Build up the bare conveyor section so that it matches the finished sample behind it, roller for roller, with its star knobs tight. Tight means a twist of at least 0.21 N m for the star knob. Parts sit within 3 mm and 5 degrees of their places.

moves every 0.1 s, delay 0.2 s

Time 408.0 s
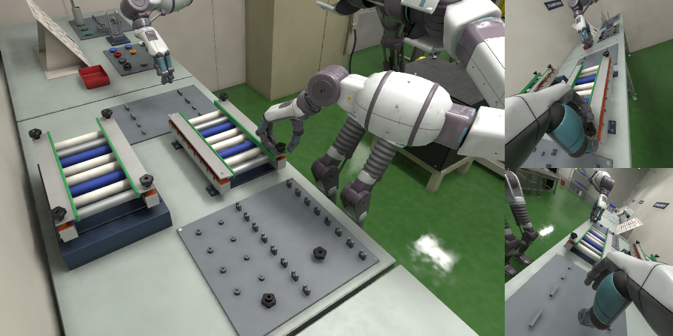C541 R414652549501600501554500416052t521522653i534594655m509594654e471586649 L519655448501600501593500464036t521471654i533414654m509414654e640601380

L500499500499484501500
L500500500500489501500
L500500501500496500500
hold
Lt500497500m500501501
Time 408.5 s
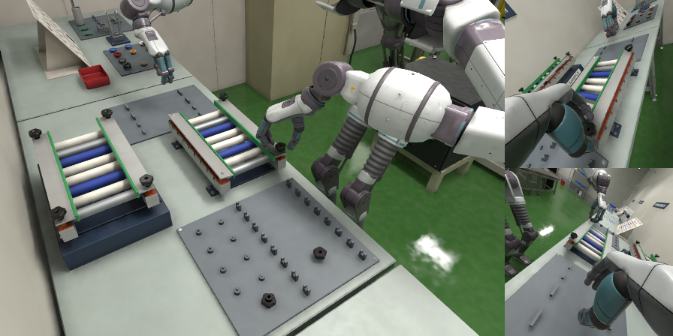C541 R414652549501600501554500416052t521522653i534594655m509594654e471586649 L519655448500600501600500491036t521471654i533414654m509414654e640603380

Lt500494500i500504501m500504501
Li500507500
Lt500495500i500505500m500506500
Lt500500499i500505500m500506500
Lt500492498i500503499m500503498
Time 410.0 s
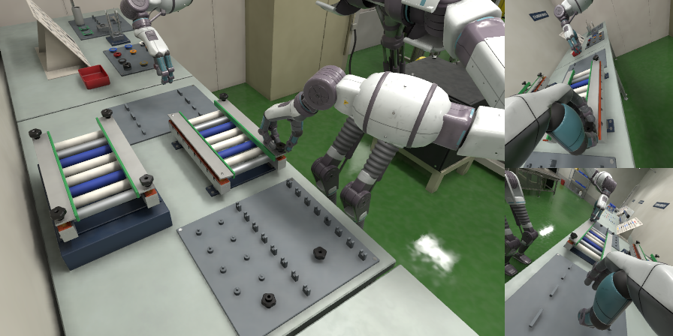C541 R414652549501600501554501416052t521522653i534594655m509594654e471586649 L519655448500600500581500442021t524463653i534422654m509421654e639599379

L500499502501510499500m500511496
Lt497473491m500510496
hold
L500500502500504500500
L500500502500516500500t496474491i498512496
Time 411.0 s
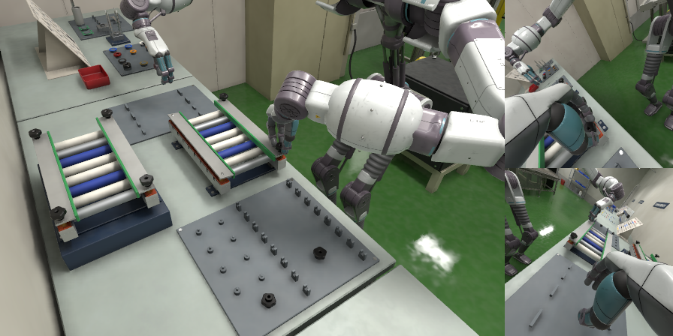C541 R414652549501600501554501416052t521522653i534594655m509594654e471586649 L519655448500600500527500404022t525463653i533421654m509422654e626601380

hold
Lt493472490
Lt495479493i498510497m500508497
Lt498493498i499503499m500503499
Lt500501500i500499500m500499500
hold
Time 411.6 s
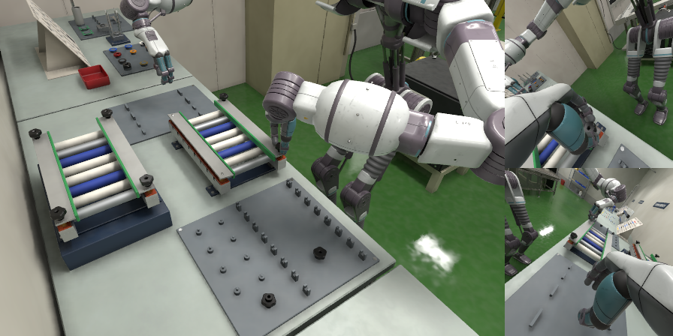C541 R414652549501600501554501416052t521522653i534594655m509594654e471586649 L519655448501600501514501401022t526464653i534421654m508422654e620603380

Lt499500500i500499500m500499500
Li500499500m500499500
Lt500501500i500497500m500497500
Lt498504499i500495500m501493499
Lt496505499m501494500
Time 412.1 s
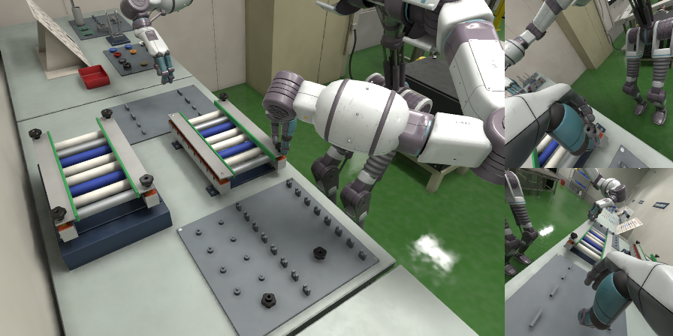C541 R414652549501600501554500416052t521522653i534594655m509594654e471586649 L519655448501600501512501401027t526467654i534419654m508420654e620603380

hold
Lt497501500
Li500499500
hold
Lt500499500
hold
L500499499
L501492493
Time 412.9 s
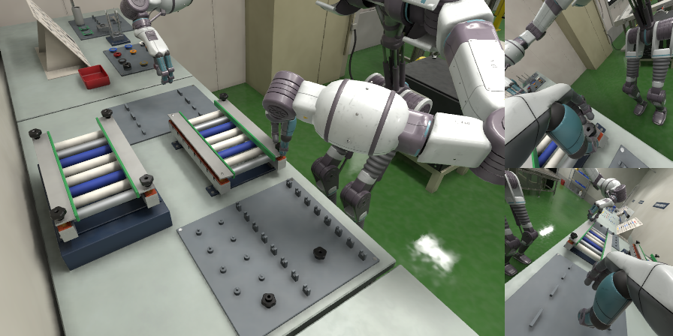C541 R414652549501600501554500416052t521522653i534594655m509594654e471586649 L519655448501600501512501401037t522471653i534414654m509413654e620603380

L504485485499501500500
L508488470499503500500
L511495457500504500500e519491497
L513500449500504500500m500502500e523490497
L513500448500504500500e522490497
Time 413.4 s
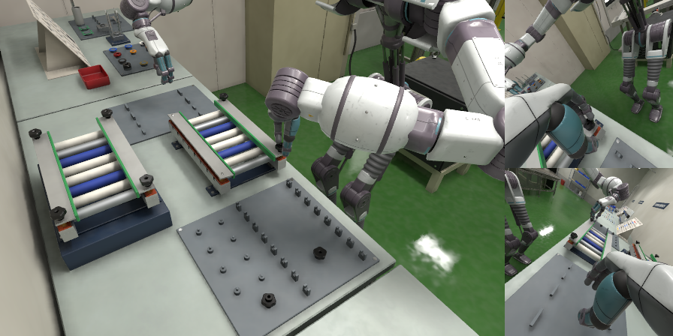C541 R414652549501600501554500416052t521522653i534594655m509594654e471586649 L522651440500600500510500400037t522470653i534414654m509412655e622601380

L513501449500504499500
L512501450499504499500
L512500450499504500500
L513500449499504500500
L513501449499504499500e508493499
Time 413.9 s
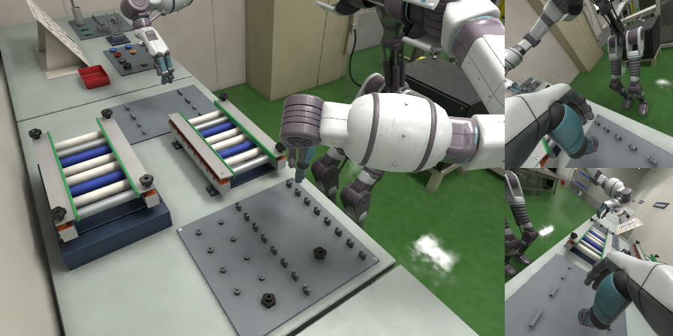C541 R414652549501600501554500416052t521522653i534594655m509594654e471586649 L529650414500600500503500400036t522470653i534414654m509414655e633597379

L513500449499504499500e505492499
L512500449499504499500e503494499
L512502450499504500500e502498500
L512507452499504500500e499499500
L511513456499504499500
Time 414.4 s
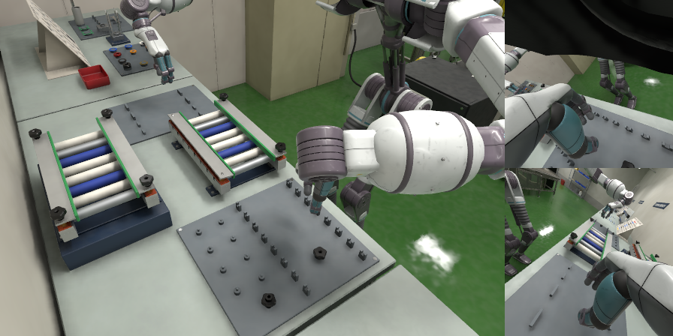C541 R414652549501600501554500416052t521522653i534594655m509594654e471586649 L536651387500600501495501400036t522470653i534414654m509414655e637594378

L508525469
L503533484
L501533494
L500527499
L500519501
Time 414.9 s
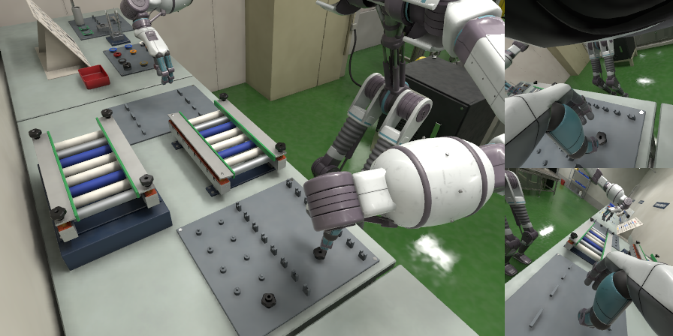C541 R414652549501600501554501416052t521522653i534594655m509594654e471586649 L541661371500600501491501400036t522470653i534414654m509414655e636596379

L500512501
L500506500
hold
hold
hold
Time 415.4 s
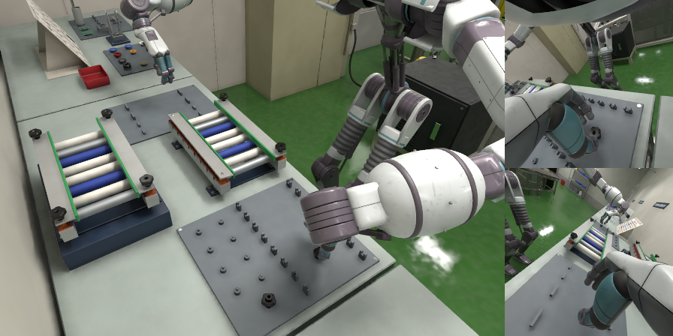C541 R414652549501600501554500416052t521522653i534594655m509594654e471586649 L541669371500600500491500400036t522470653i534414654m509414655e635600379

L500500500
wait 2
L500506499e499499499
L500512499500501500500e497501500
L500514500e498504501
L499511500e498503501
L500511501
L500508500
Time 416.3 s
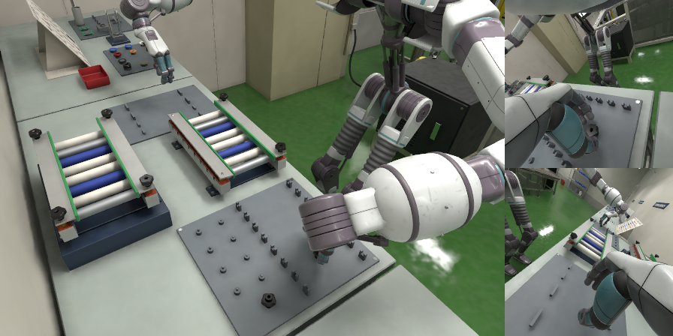C541 R414652549501600501554500416052t521522653i534594655m509594654e471586649 L541673371500600500490500400036t522470653i534414654m509414655e635600379

L500505500
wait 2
Lm500502500
Lt500496501i500503501m500505500
Lm500505500
Lt500496500i500505500m500506500
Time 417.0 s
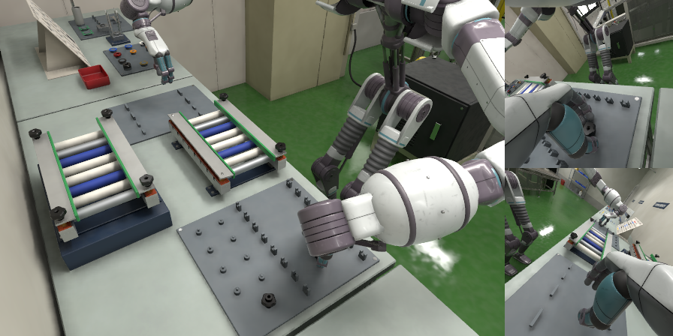C541 R414652549501600501554500416052t521522653i534594655m509594654e471586649 L541676371500600500490500400036t522470653i534414654m509414655e634602380

Lt500495500i500507500m500506500
Lt499499500i500506500m500501500
Li500506500
Lt500494498i499503499m500504498
Lt501485496i499505498m500508497
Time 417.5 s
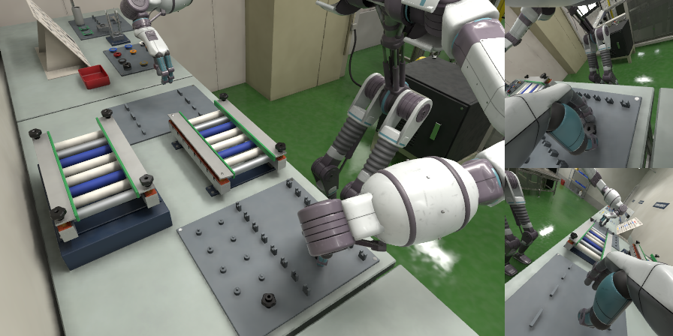C541 R414652549501600501554500416052t521522653i534594655m509594654e471586649 L541676371500600500490500400026t522467654i534421655m509420655e634602380

Lt502480494i499507497m499510496
hold
Lt502483496i498508498
hold
hold
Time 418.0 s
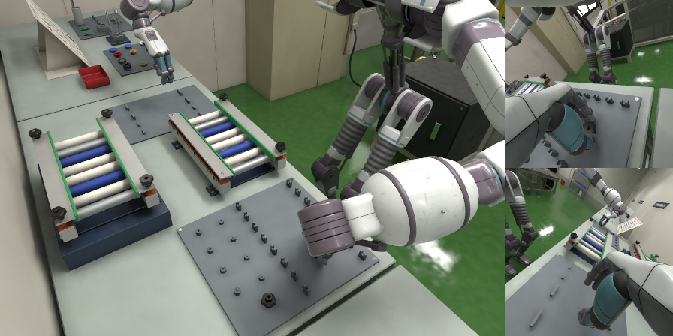C541 R414652549501600501554500416052t521522653i534594655m509594654e471586649 L541676371500600500490500400022t522464653i534422654m509421654e634602380

L500493500
L500485500
L500476500
L500469500
L500459501
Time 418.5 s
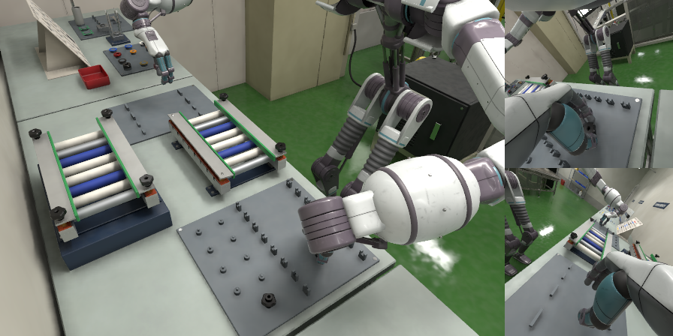C541 R414652549501600501554500416052t521522653i534594655m509594654e471586649 L541673371500600499490499400023t522465653i533422655m508421654e635601380

L497453503501498500500e502483497
L487457511501495500500t501482495i499509497m500510497
L475468521500492499500t501480494i499511496m500511496
L465483530500489499500t501482495i499509497m500509497
L459493534500487500500t501483496
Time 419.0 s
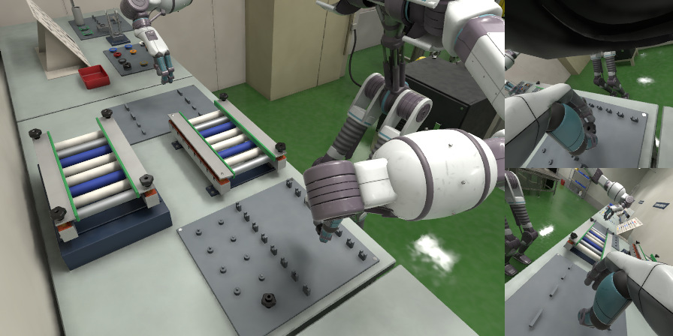C541 R414652549501600501554500416052t521522653i534594655m509594654e471585649 L539653373500600500494500400023t522465653i533422655m508421654e636594378

L458500536500487501500t501481494i498509497m500510496e479504501
L458501536500487501500t502478494i498510497m500511496e479503501
L459500535501486501500t502476493i498511497m499512496e478504502
L459501536501486501500e477507503
L458500536500487502500m499512495e477505503
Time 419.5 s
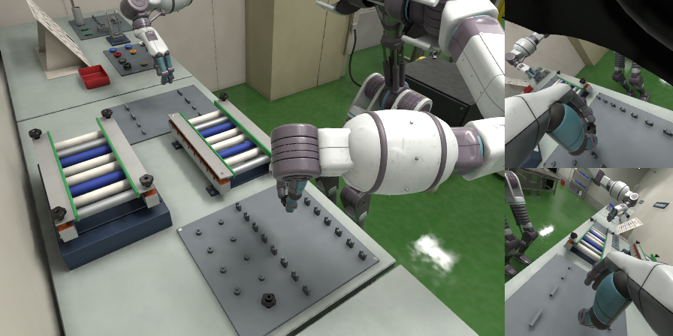C541 R414652549501600501554500416052t521522653i534594655m509594654e471586649 L518648389501600499515499401022t522465653i534423654m509422655e625595378

L458501536500487501500i498512496e475505504
L458500535500486501500e475505505
L459499535500486502500e475504505
L463501533500488502500e476504505
L467502529500489501500e478504506
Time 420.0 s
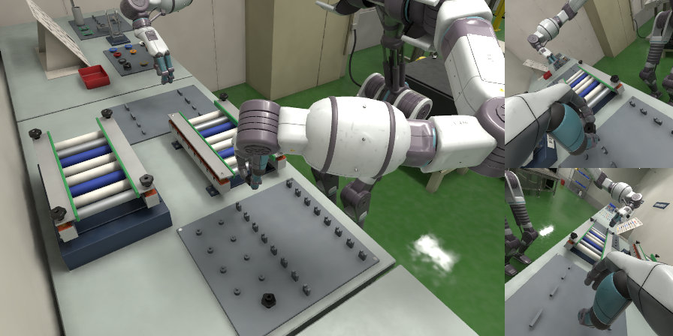C541 R414652549501600501554501416052t521522653i534594655m509594654e471586649 L496648407501600500538499408022t522464653i534423655m508422655e611598380

L472502523500491501500e482503505
L479504517500493501500e486503504
L488508510e493505503
L494508504500498502500e499504502
L499507501t501483495i499508497m500509496
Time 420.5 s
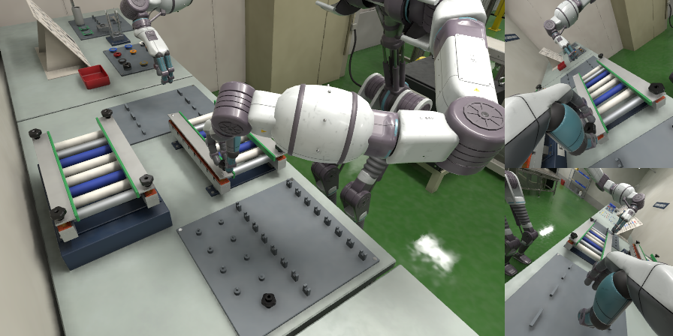C541 R414652549501600501554501416052t521522653i534594655m509594654e471586649 L480649420501600500554499416022t522465653i534423655m508422655e600599383

Lm500509497
hold
hold
hold
L499502500
